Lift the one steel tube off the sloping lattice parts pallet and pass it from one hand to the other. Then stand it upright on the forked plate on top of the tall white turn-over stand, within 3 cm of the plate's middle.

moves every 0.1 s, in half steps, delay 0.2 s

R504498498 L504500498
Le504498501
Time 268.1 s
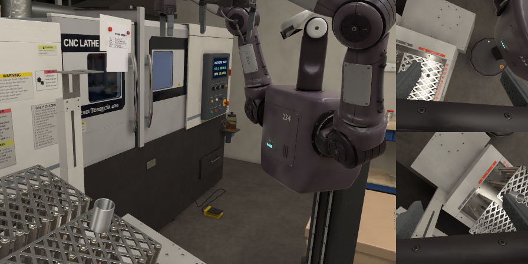C515 R467494595500600500531500405110e534479551 L514493486501591542597509477110e573484415

Le518494502
Le524492504
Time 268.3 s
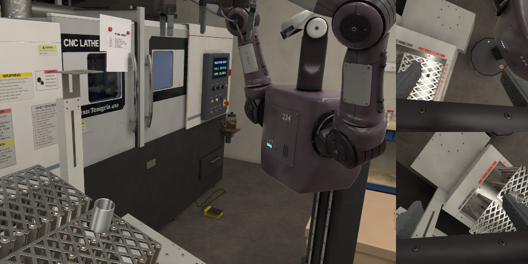C515 R467494595500600500531500405110e534479551 L514493486502591542597509477110e574484416

Le524494504
Le521494504
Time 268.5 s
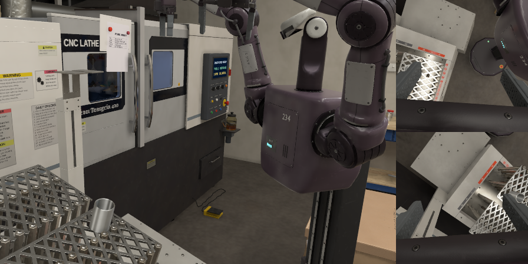C515 R466494595500600500531500405110e534479551 L514493486502591542597509477110e577483416

Le517494507
Le516494508
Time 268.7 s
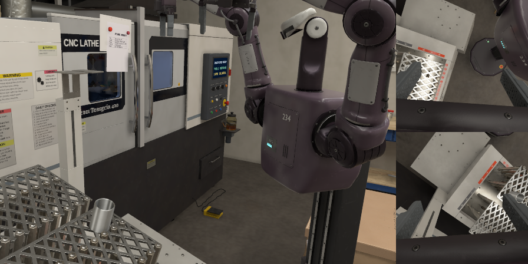C515 R467494595500600500531500405110e534479551 L515493486502591542597509477110e578483416

Le515494510
hold
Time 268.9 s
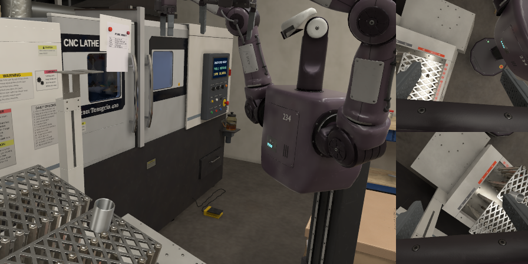C515 R467494595500600500531500405110e534479551 L514493486502591542597509477110e581482417

L506498499e511494512
R506498499500490500500 L502504497e511494512
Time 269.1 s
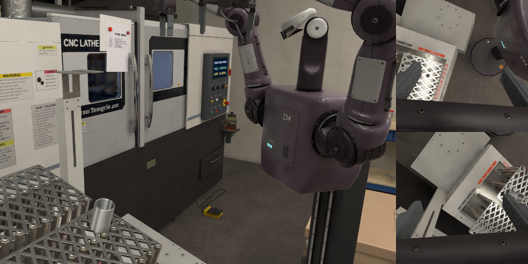C515 R467494595500600500531500405110e534479551 L514493486502591542597509477110e582481418

R506498499500468500500 L497516498
R507498497500442500500 L482536495502498501500
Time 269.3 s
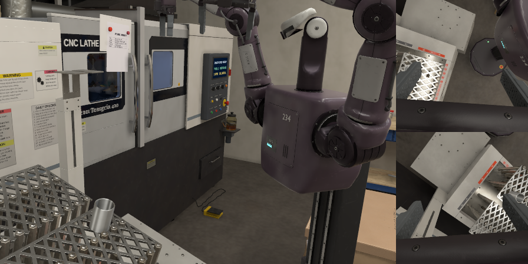C515 R466494595500600500534500406110e534479552 L514493486502590543597509477110e584481419

R505498496500418500500e509498511 L465558491503492502500
R502498497499404502500e503500507 L455576489504486501500
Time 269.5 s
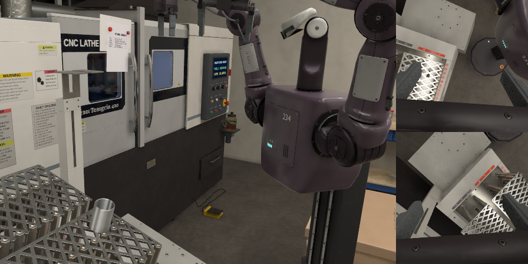C515 R467494595500600500554500416110e536478553 L512497486501590543597510477110e584481418

R502498497499400502500e499500504 L447584489508482503500
R504498498502404501500 L445586492509478504500
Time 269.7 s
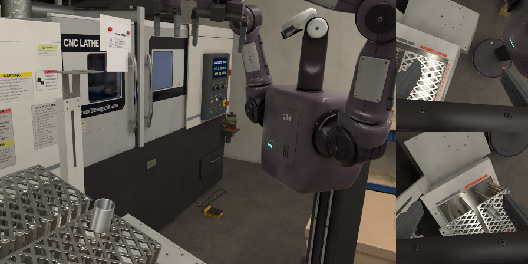C515 R467494595500600500580500441110e537478554 L507506485499590544598510482110e583481417

R504498498502418501500e504500508 L447586493509476504500e477512480
R503502499504438498500 L448586494509476504500e464520471
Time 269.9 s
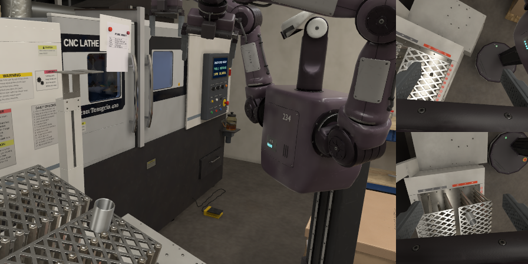C515 R466494595500600500597500474110e538478555 L500516485494588547599512491110e583482416

R493516503512458496500 L448588492509476504500e453526466
R483526503521470497500 L445588489508476503500e445532463
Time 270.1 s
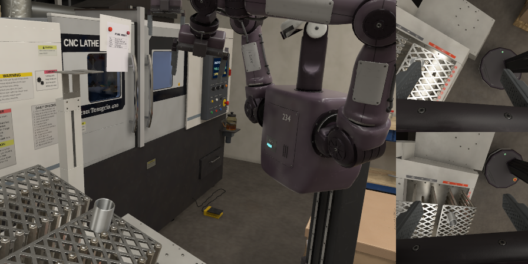C515 R466494595501600501600500499110e538478555 L494525484489586550599513500110e579484413

R478528504524474497500 L443588491508476503500e444536465
R477526506524474497500 L445588492509476504500
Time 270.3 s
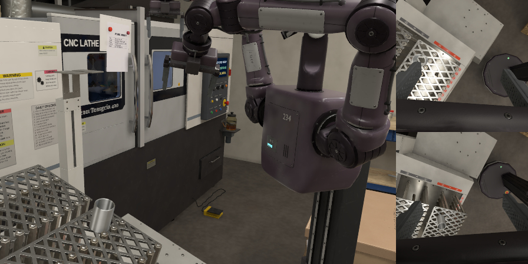C515 R464497596501600509599498511110e538478552 L487535484483584551599513510110e573488408

R479524510524474497500 L447586493508476506500
R482524512523474498500 L448586494508476506500
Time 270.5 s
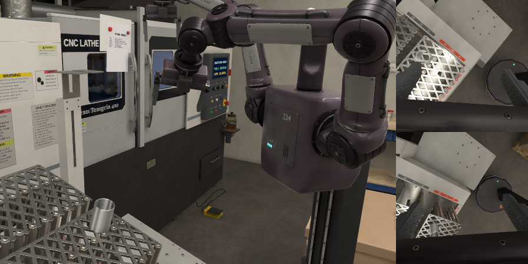C515 R461500596501598518598495521110e537478548 L480546483478582552597514519110e568491405

R482524512522472500500 L449586497509476504500
R481524511521470502500 L448586499509476504500
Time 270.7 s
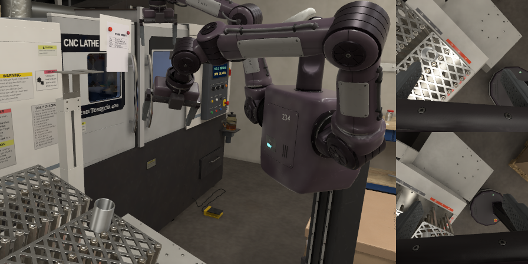C515 R458503598500596527595491530110e536479545 L474556482472581552595515528110e563494404

R476524508521470502500 L446588498509476504500
R474524507518470502500 L446588498509476504500
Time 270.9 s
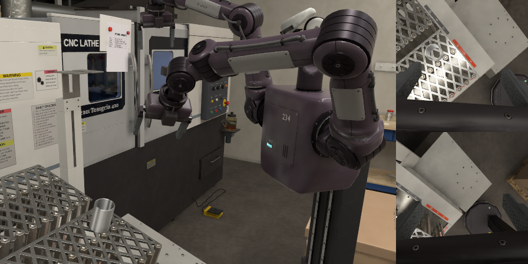C515 R456506599497594534591489541110e536479541 L468565482466578552592515537110e557498403

R475526505516468501500 L446588498511476505500e445542507
R478526504515468503500 L447588501511476505500
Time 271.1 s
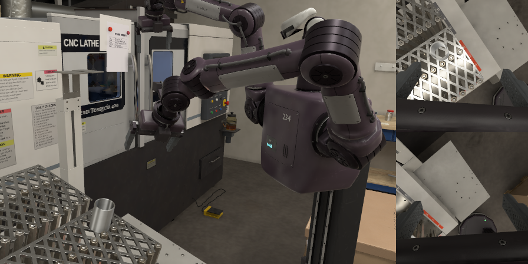C515 R452509600492591540585486550110e536480538 L462575482461576551588514546110e551503403

R481526504513468502500 L447588503509476504500
R482526502511468502500 L451586506509478504500
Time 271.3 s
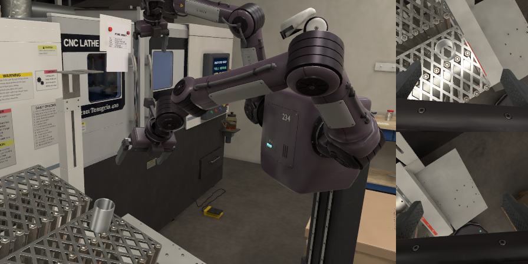C515 R449512601486589544579483559110e536480535 L455586481455574551583513554110e546508404

R484526499509468504500 L454580508509480504500
R488524497508472503500 L460572509508484503500e453564512
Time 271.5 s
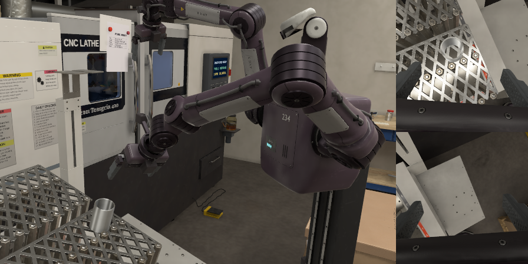C515 R447516601480587546571480568110e537481533 L450596482450572549578512561110e540514405

R492518494504476501500e506498499 L469558511e462562511
R495514497502482501500e502498504 L479542510502496501500
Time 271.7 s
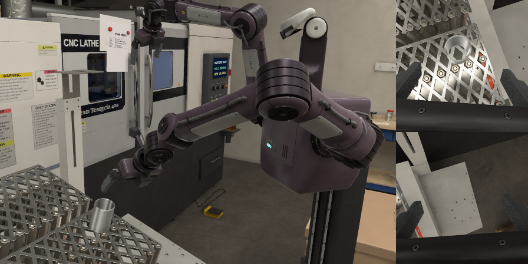C515 R445519601474585546563479575110e538481531 L445604483447570548574511566110e535521406

R499508497502490501500 L488526507
R502504497502494501500 L497512505
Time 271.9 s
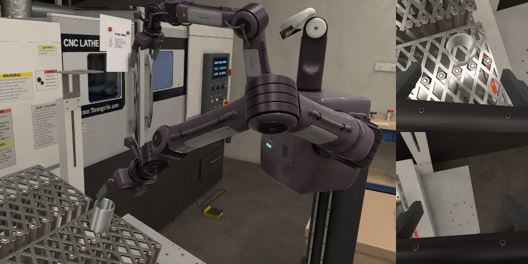C515 R443520600471585544557478579110e539481531 L442610484446570547573511568110e531525408

R504500498 L502504501
hold
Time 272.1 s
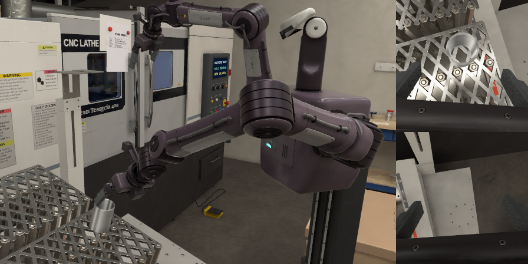C515 R443521600469584544555478580110e539481531 L441611485446570547573511568110e530527408

hold
hold
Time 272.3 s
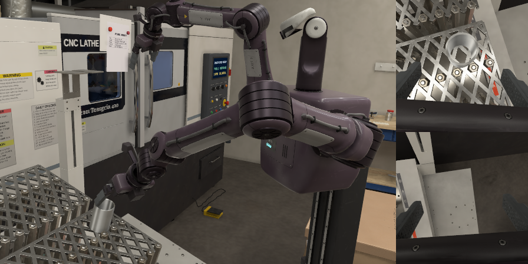C515 R443521600469584544555478581110e539481531 L441612485446570547573511568110e530527409

hold
hold
R507496497 L504496498
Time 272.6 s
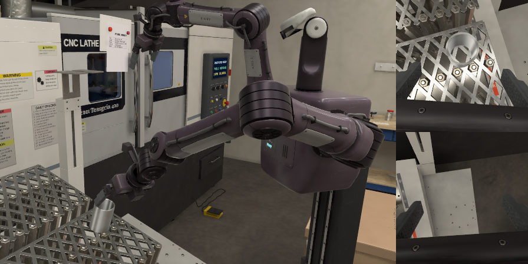C515 R443521600469584544555478581110e539481531 L441612485446570547573511568110e530527409

L507496497
hold
hold
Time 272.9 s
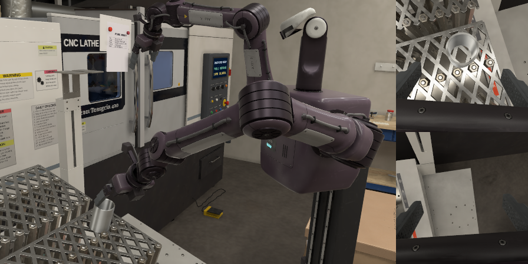C515 R443521600469584544555478581110e539481531 L441611485446570547573511568110e531527408

hold
L497506505
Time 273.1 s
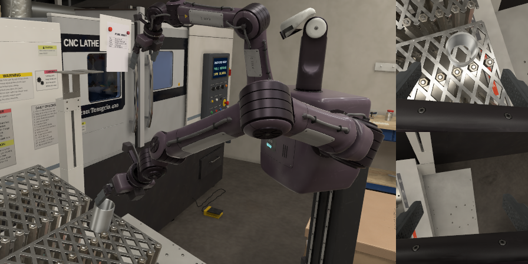C515 R444521600469584544555478580110e539481531 L441611485446570547573511568110e531527408

L487516513
L474528524502500501500
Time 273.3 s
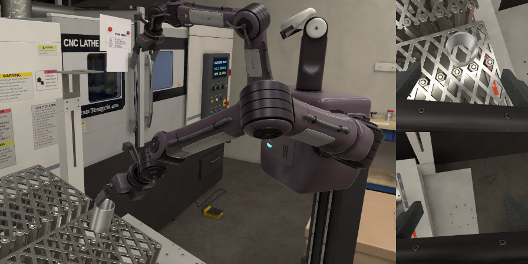C515 R444521600469584544555478580110e539481531 L441611485446570547573511568110e530527409

L466538533502498501500
L465540534
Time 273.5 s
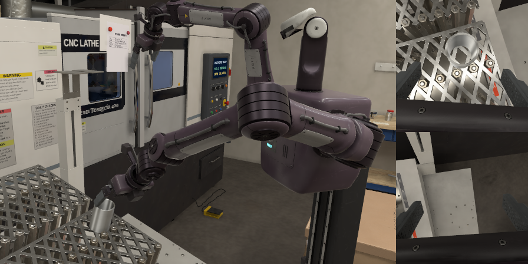C515 R444521600469584544555478580110e539481531 L439614487446569547573511568110e527530412

L470538530
L477530523
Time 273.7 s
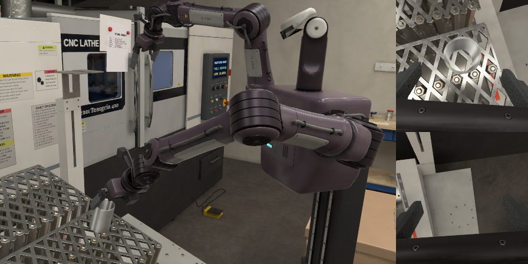C515 R444521600469584544555478580110e539481531 L435619491445569547572510568110e524535417

L484522516
L490514508
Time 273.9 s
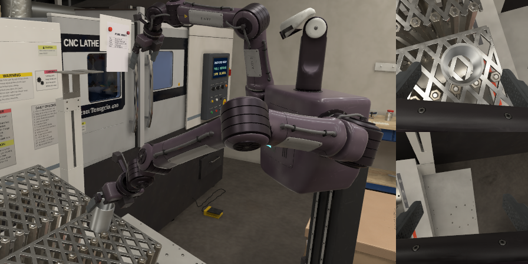C515 R443521600469584544555478580110e539481530 L431623494445569547572510568110e522539421

L497510505
hold
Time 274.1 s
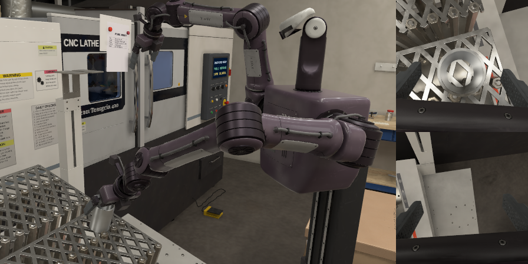C515 R443521600469584544555478580110e539481530 L429625496445569547572510568110e521541423

L503500499
hold
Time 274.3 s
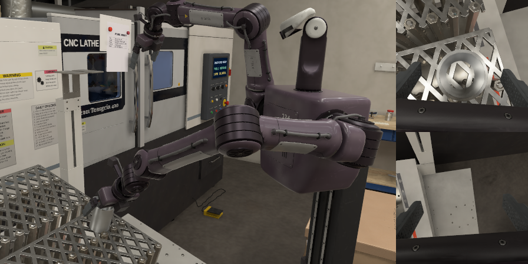C515 R444521600469584544555478580110e539481530 L428626497445569547572511568110e520541423

hold
R501504498500496500500 L504498498500500500460
